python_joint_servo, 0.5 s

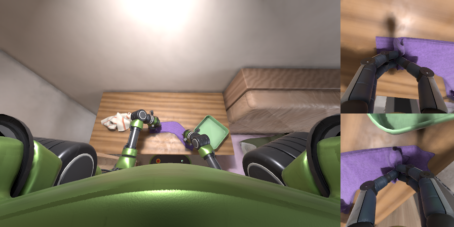R joints -21 -35 115 17 -42 154, 273 -124 806, 0 0 -100, -78 -62 0, 0, tips 0 -6 142, 12 7 144, -12 6 144. L joints -7 -13 101 40 -81 97, 373 116 806, -1 0 -100, 8 -100 0, 0, tips 0 5 142, 12 -6 144, -12 -7 144. Torso joints 714. Base. Head 0 66. Camera 90 0 1696, 41 0 -91, 0 -100 0
right.servo_j([-0.366, -0.610, 2.005, 0.296, -0.740, 2.682])
right.gripper.move(0.000)
right.move_thumb(0.000, -0.006, 0.142)
right.move_index(0.012, 0.007, 0.144)
right.move_middle(-0.012, 0.006, 0.144)
left.servo_j([-0.114, -0.234, 1.761, 0.696, -1.417, 1.696])
left.gripper.move(0.000)
left.move_thumb(0.000, 0.005, 0.142)
left.move_index(0.012, -0.006, 0.144)
left.move_middle(-0.012, -0.007, 0.144)
torso.move(0.714)
base.move(0.000, 0.000, 0.000)
head.move(0.000, 1.152)

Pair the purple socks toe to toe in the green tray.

right.servo_j([-0.373, -0.596, 1.978, 0.296, -0.725, 2.684])
right.move_thumb(0.000, 0.009, 0.133)
right.move_index(0.012, -0.005, 0.139)
right.move_middle(-0.012, -0.005, 0.138)
left.servo_j([-0.114, -0.229, 1.736, 0.699, -1.399, 1.682])
left.move_thumb(0.000, -0.010, 0.134)
left.move_index(0.012, 0.006, 0.138)
left.move_middle(-0.012, 0.005, 0.138)
head.move(0.001, 1.151)
